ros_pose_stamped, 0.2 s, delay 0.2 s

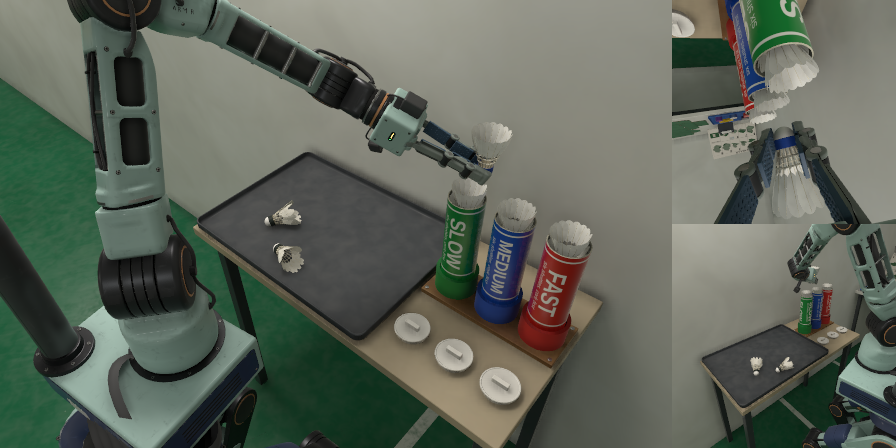R 494 -283 330, 23 -87 -44, 97 25 0, 25. Camera -214 -517 845, 60 46 -66, 56 -82 -6
pose: {position: {x: 0.4945, y: -0.2826, z: 0.3298}, orientation: {x: 0.519, y: 0.673, z: -0.323, w: 0.417}}
gripper: {position: 0.0247}

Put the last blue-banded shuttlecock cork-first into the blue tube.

pose: {position: {x: 0.4940, y: -0.3399, z: 0.3069}, orientation: {x: 0.511, y: 0.668, z: -0.330, w: 0.428}}
gripper: {position: 0.0207}
